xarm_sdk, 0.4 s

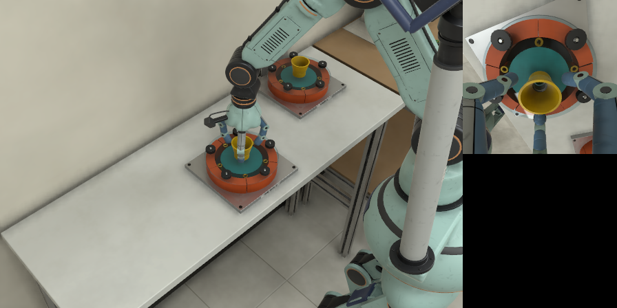R 400 136 928, 0 0 -100, 54 -84 0, 69, tips 0 -42 147, 37 21 146, -37 21 147. Base. Camera -186 945 1932, 42 -55 -72, -79 -61 1
arm.set_servo_cartesian([400.0, 136.0, 927.9, -179.9, 0.1, 32.8])
arm.set_gripper_position(414)
arm.move_thumb(0.0, -42.5, 146.8)
arm.move_index(37.2, 21.2, 146.4)
arm.move_middle(-36.7, 21.4, 146.8)
base.move(0.0, 0.0, 0.0)

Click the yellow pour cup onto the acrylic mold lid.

arm.set_servo_cartesian([400.2, 136.9, 941.9, -179.9, 0.1, 32.8])
arm.set_gripper_position(417)
arm.move_thumb(0.0, -42.7, 146.8)
arm.move_index(37.3, 21.5, 146.3)
arm.move_middle(-36.8, 21.9, 146.8)
base.move(0.0, 0.2, 0.0)
